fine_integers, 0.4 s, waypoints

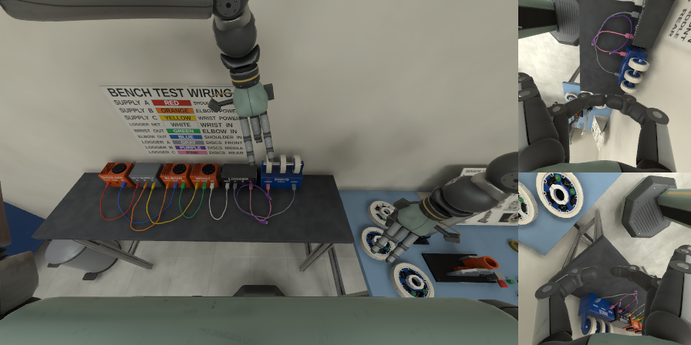R 335 -404 163, 5 17 -98, -80 59 6, 15, tips 0 -17 129, 23 100 132, 0 15 130, -23 103 129. L 504 -1 394, -4 -18 -98, 100 8 -5, 0, tips 0 10 128, 23 -101 130, 0 -5 129, -23 -98 133. Base. Head 0 51. Camera 130 -2 703, 63 0 -78, 0 -100 0
33534,-40378,16295,-13502,26930,1983,1474,0,-1724,12914,2303,9991,13158,0,1520,13047,-2303,10301,12869,50441,-88,39355,20583,22386,-2416,0,0,1002,12780,2303,-10128,13039,0,-505,12877,-2303,-9842,13288,0,0,0,17,8902

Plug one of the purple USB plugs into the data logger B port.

33733,-39977,16095,-13501,26929,1990,1968,0,-2124,12914,2303,10367,12782,0,1920,13047,-2303,10295,12875,50240,311,39155,20585,22384,-2417,475,0,1402,12880,2303,-10328,12839,0,-1205,13077,-2303,-10128,13099,0,-51,-1,29,8878
